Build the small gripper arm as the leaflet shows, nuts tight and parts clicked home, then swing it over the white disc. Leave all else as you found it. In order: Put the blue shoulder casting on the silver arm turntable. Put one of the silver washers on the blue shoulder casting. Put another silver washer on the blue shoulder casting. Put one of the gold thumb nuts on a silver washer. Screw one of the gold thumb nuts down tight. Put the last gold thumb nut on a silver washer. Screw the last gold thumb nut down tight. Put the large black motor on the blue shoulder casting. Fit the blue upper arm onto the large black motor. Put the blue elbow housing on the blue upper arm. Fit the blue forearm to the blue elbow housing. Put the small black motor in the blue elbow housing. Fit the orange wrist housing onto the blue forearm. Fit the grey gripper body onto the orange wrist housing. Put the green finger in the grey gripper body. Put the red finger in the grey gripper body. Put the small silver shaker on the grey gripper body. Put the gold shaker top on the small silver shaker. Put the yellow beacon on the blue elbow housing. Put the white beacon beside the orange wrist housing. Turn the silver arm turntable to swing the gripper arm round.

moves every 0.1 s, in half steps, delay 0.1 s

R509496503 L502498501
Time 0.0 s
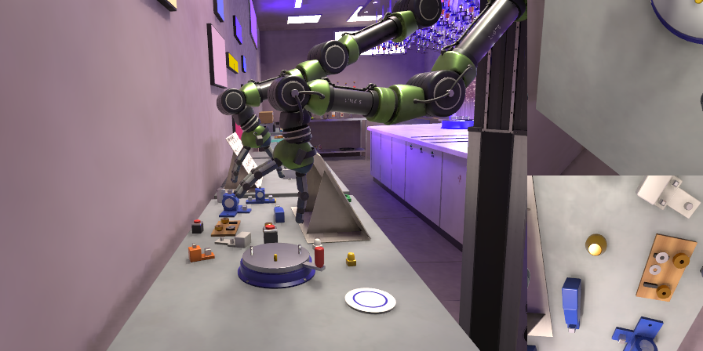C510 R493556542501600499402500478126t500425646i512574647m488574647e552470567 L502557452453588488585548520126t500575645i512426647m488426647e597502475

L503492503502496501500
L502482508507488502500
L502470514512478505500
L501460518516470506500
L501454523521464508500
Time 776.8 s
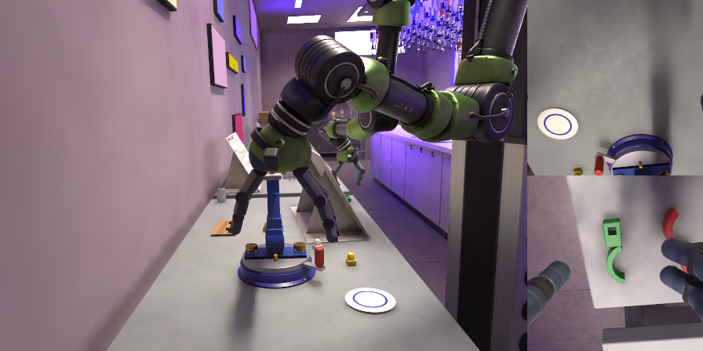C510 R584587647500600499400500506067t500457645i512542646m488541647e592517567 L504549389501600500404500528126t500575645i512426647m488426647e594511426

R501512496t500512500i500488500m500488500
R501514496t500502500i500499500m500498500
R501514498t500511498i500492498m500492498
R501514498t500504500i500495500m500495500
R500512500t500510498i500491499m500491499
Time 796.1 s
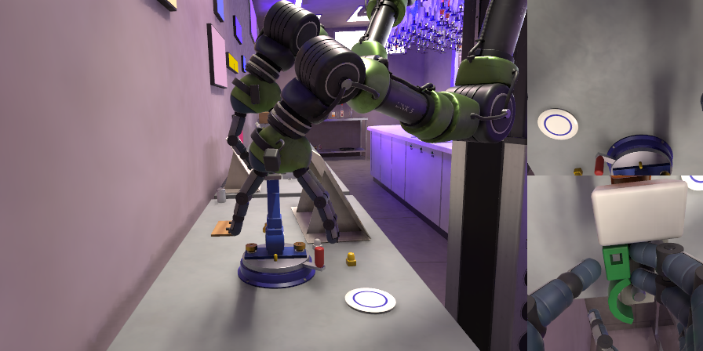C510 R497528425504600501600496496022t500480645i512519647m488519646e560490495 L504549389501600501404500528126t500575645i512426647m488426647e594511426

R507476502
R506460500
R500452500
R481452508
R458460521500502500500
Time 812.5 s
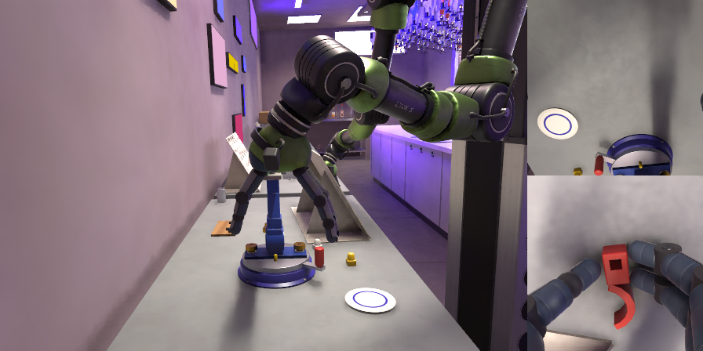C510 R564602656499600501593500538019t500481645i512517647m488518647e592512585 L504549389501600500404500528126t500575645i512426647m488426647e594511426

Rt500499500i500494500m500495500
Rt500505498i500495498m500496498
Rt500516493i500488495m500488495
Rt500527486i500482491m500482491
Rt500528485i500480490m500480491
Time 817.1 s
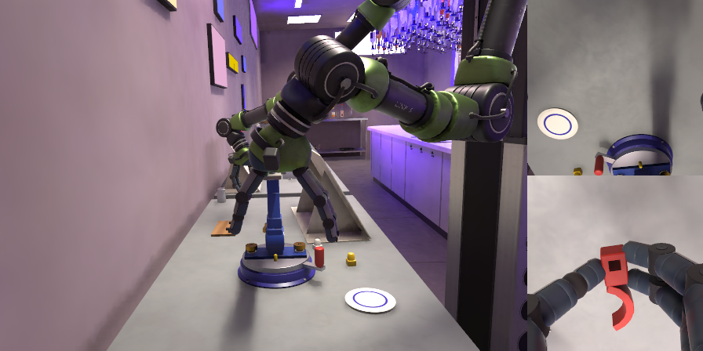C510 R477580609493600497412495548012t500485644i512514646m488514646e536489583 L504549389501600500404501528126t500575645i512426647m488426647e594511426

R469496426502450506500
R472496427502450506500
R473494425501448504500
R474492422503448503500
R474490420503448503500
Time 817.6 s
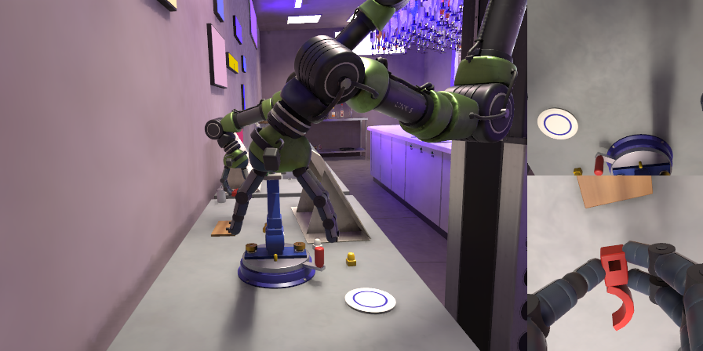C510 R469580593491600496401492510012t500485644i512513646m488514646e533491571 L504549389501600500404500528126t500575645i512426647m488426647e594511426

R478490421503450503500
R478490421503450503500
R483492422503450503500
R485490421503450503500
R488488420503450503500
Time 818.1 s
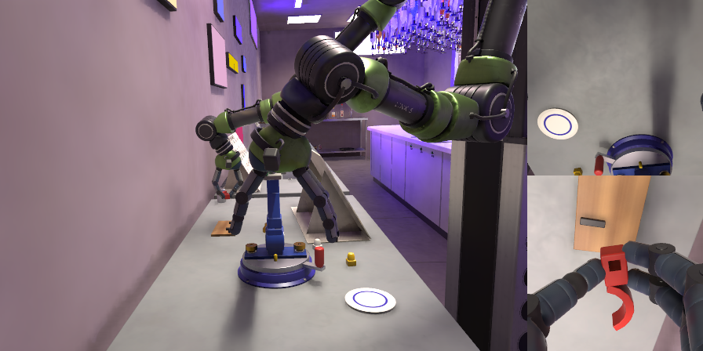C510 R464578578491599495403490477012t500485644i512513646m488514646e533493562 L504549389501600500404500528126t500575645i512426647m488426647e594511426

R490486417503448503500
R489484416502448501500t500523489i500477488m500478489
R491484415502450501500
R492482417502450501500
R495484416502450501500
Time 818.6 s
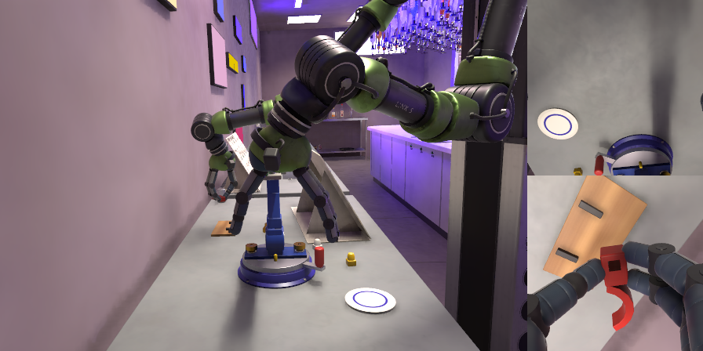C510 R461575559492599493420490441012t500485644i512513646m488514646e536496551 L504549389501600500404500528126t500575645i512426647m488426647e594511426

R499482415502448501500
R501482414504450501500
R503478413504450501500
R506478415504450501500
R509478414504448501500
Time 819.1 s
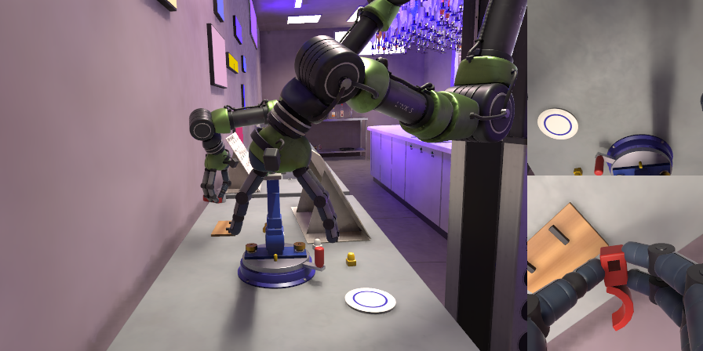C510 R460572542494600493446491416012t500485644i512513646m488514646e540498542 L504549389501600500404500528126t500575645i512426647m488426647e594511426

R512478415504448501500
R512476415504450501500
R512472415504450499500
R513470419504452499500
R511476440502466499500
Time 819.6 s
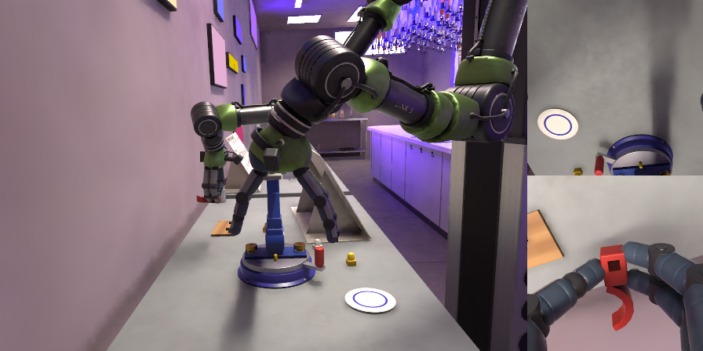C510 R462567524496600495479494402012t500485644i512513646m488514646e544500534 L504549389501600500404500528126t500575645i512426647m488426647e594511426

hold
hold
R502498499500498500500
hold
hold
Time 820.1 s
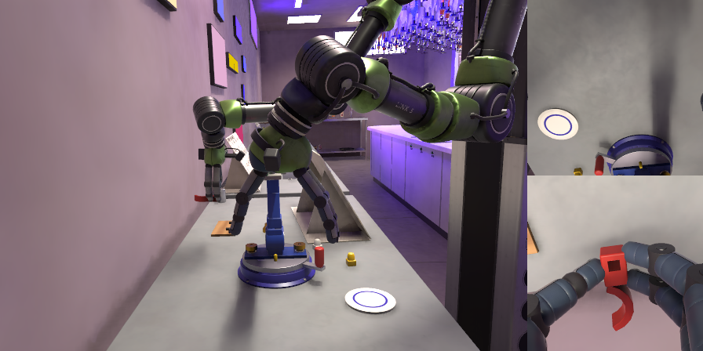C510 R463565518497600495490495401012t500485644i512513646m488514646e545501533 L504549389501600501404500528126t500575645i512426647m488426647e594511426

R504496486500490500500
R508494470502482499500
R513486452502470499500
R515480439504462499500
R518472428504456499500
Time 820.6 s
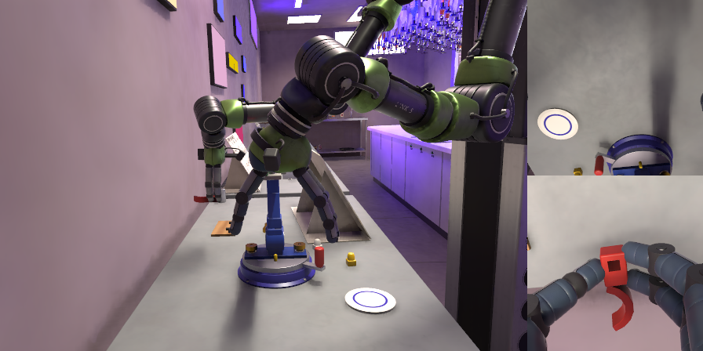C510 R464564513498600496502496400012t500485644i512513646m488514646e547501530 L504549389501600501404500528126t500575645i512426647m488426647e594511426

R518468421504454499500
R521464416504454499500
R522464414502454499500
R525462415502454499500
R526460419502454499500
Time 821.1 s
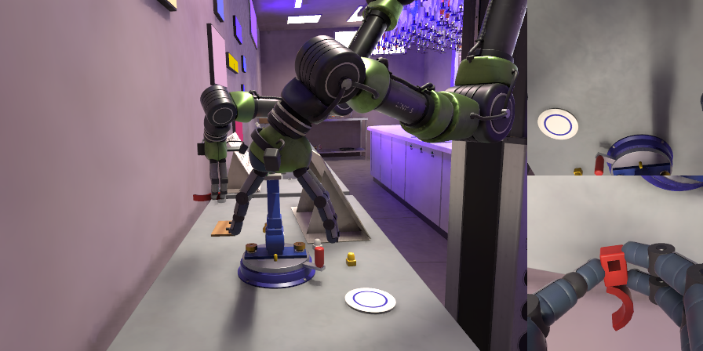C510 R467558496500600499533499406012t500485644i512513646m488514646e550501523 L504549389501600501404500528126t500575645i512426647m488426647e594511426

R528456419504454499500
R529454416504454499500
R530450414501454498500
R530448412501454498500
R525444409501454498500
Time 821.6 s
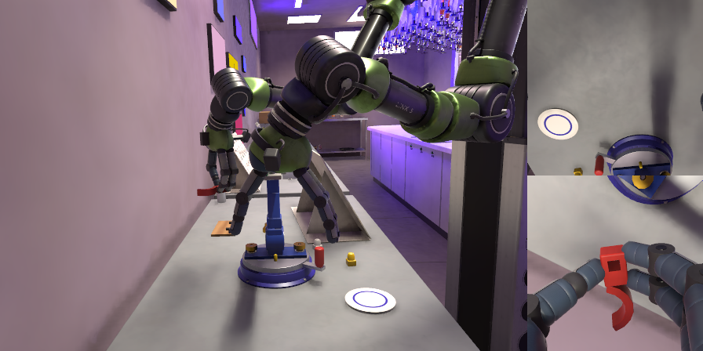C510 R472550480501600501560500420012t500485644i512513646m488514646e552500518 L504549389501600501404500528126t500575645i512426647m488426647e594511426

R522442408501454498500
R518436409501454496500
R518432409499454496500
R520428408499456496500
R524430407497456497500
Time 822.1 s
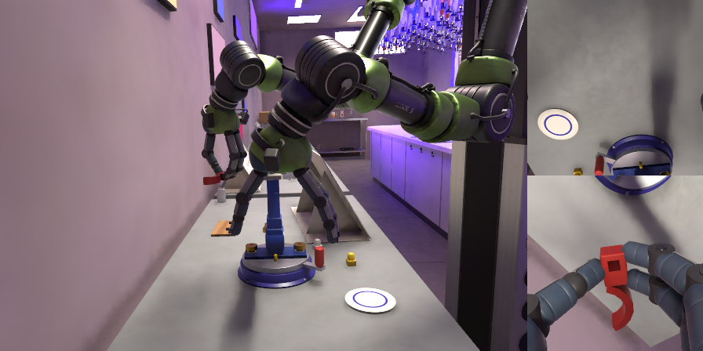C510 R476538461503600503582499443012t500485644i512513646m488514646e552496509 L504549389501600501404500528126t500575645i512426647m488426647e594511426

R530432405497456497500
R536432404497456497500
R543436408497458497500
R551440414497460497500
R564448420496462495500
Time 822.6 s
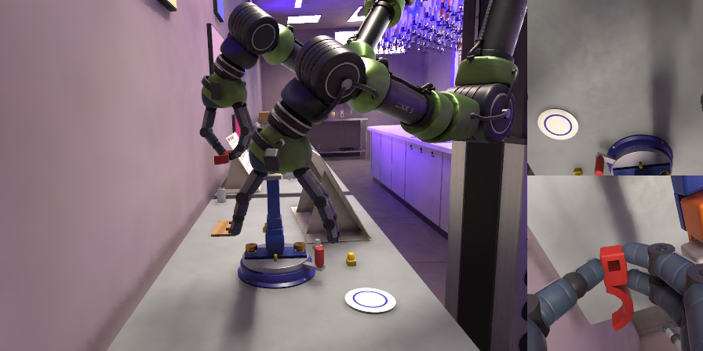C510 R483523439505600503597496474012t500485644i512513646m488514646e552487498 L504549389501600501404500528126t500575645i512426647m488426647e594511426

R574458427496466495500
R586474447497474497500
R592488466498482499500
R585500483
R569504492
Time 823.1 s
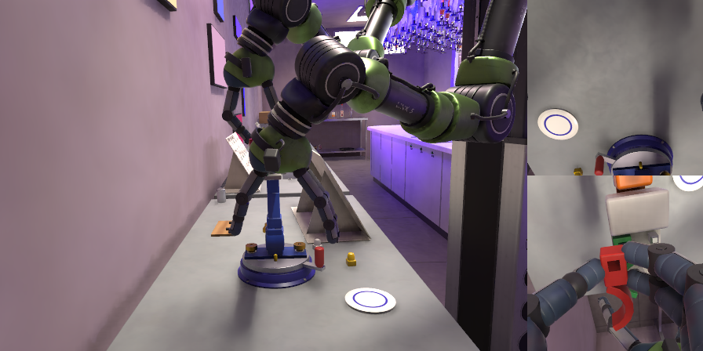C510 R497517427506600502600494493012t500485644i512513646m488514646e558487494 L504549388501600501404500528126t500575645i512426647m488426647e594511427

R544506499
hold
hold
hold
hold
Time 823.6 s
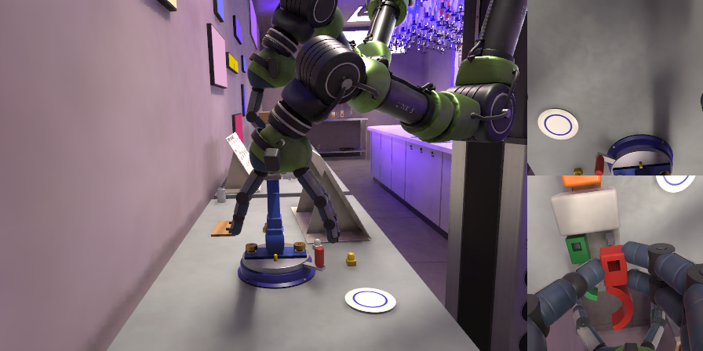C510 R506518425506600502600494495012t500485644i512513646m488514646e562491494 L504549389501600501404500528126t500575645i512426647m488426647e594511426

hold
R503498503
hold
R504498505
hold
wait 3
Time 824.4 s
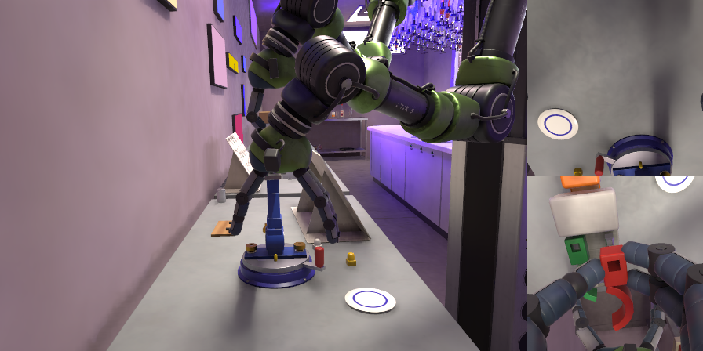C510 R506518426506600502600494495012t500485644i512513646m488514646e562491494 L504549389501600501404500528126t500575645i512426647m488426647e594511426

R501504504
R501508504
R501512504499500502500
R501514502
R501514502499502502500
R502514501
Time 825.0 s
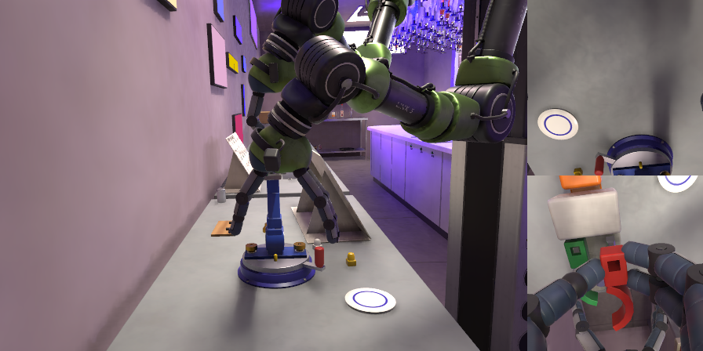C510 R506520426506600501600495495012t500485644i512513646m488514646e563492495 L504549389501600501404500528126t500575645i512426647m488426647e594511426

R503514503
R503514503498500501500t500523490m500478489
R501516504
R501516504
R503514503
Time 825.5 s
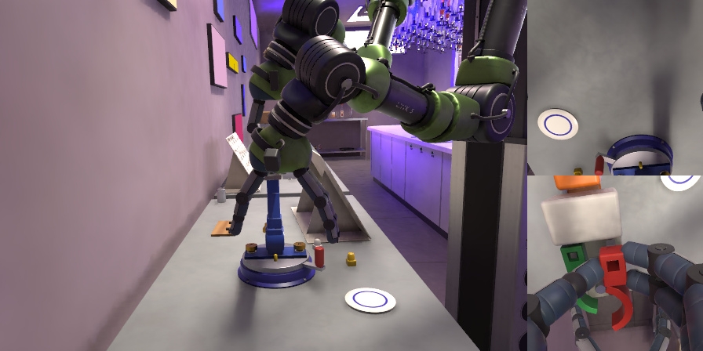C510 R506524426505600501600495494012t500484645i512512646m488513645e564493496 L504549389501600501404500528126t500575645i512426647m488426647e594511426

R503508503
hold
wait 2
R501498504501500502500
R501498502500502508500
R501500502502502512500
